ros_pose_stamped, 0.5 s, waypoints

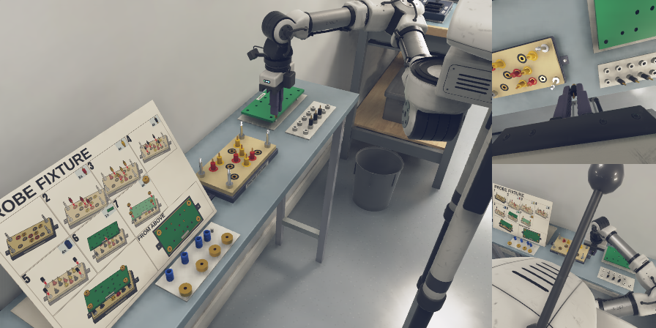R 626 -25 120, 0 -1 -100, 1 -100 1, 12. Base. Camera 176 874 710, 41 -67 -61, -86 -51 -1
pose: {position: {x: 0.6261, y: -0.0249, z: 0.1201}, orientation: {x: 1.000, y: 0.004, z: -0.002, w: 0.003}}
gripper: {position: 0.0115}
base: {forward: 0.0000, left: 0.0000, turn_left: 0.000}

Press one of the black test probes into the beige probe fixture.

pose: {position: {x: 0.6903, y: 0.0840, z: 0.1087}, orientation: {x: 1.000, y: 0.003, z: 0.000, w: 0.001}}
gripper: {position: 0.0000}
base: {forward: -0.0001, left: 0.0002, turn_left: 0.000}
